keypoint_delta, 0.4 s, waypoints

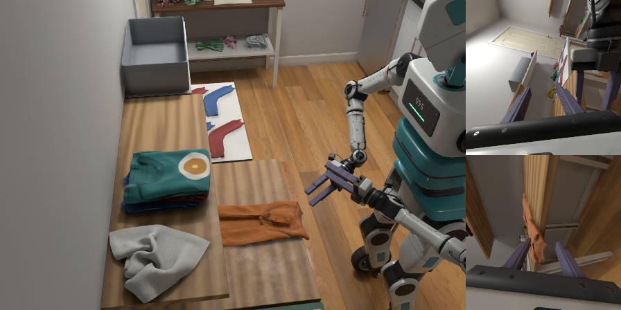R 309 1237 1160, -78 31 -54, 34 94 5, 64. L 357 1081 1148, -71 -5 70, 23 93 29, 64. Base. Camera 2006, 0 66 75, 100 0 0

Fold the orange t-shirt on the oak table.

R500500501 L497575434471551443461549461 B501500500
